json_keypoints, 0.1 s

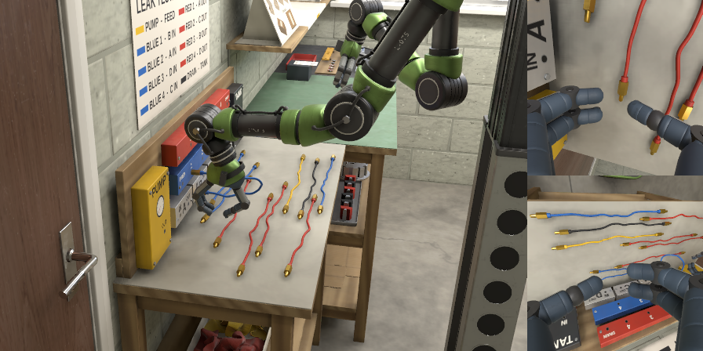R 330 -382 1136, 23 37 -90, -17 93 34, 24, tips 0 -21 130, 12 20 131, -12 20 131. L 555 145 936, 19 0 -98, -98 -6 -19, 24, tips 0 21 130, 12 -20 130, -12 -20 131. Base. Camera 184 1411 1614, 18 -90 -40, -98 -21 2
{"right": {"points": [301.9, -426.6, 1244.1, 333.5, -402.5, 1128.8, 326.2, -361.5, 1143.8], "thumb": [0.0, -21.2, 129.5], "index": [11.5, 20.0, 130.9], "middle": [-11.5, 20.3, 130.9]}, "left": {"points": [532.1, 144.5, 1053.8, 533.0, 143.5, 931.8, 576.1, 146.2, 940.0], "thumb": [0.0, 21.1, 129.5], "index": [11.5, -20.1, 130.4], "middle": [-11.5, -19.9, 130.6]}, "base": [0.0, 0.0, 0.000]}

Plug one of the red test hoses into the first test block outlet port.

{"right": {"points": [302.5, -426.3, 1223.5, 334.1, -402.2, 1108.1, 326.7, -361.1, 1123.3], "thumb": [0.0, -21.5, 129.7], "index": [11.5, 19.9, 131.0], "middle": [-11.5, 20.0, 130.3]}, "left": {"points": [531.8, 144.2, 1032.1, 532.4, 143.4, 910.1, 575.8, 146.1, 918.3], "thumb": [0.0, 21.3, 129.2], "index": [11.5, -20.0, 130.3], "middle": [-11.5, -19.8, 130.2]}}
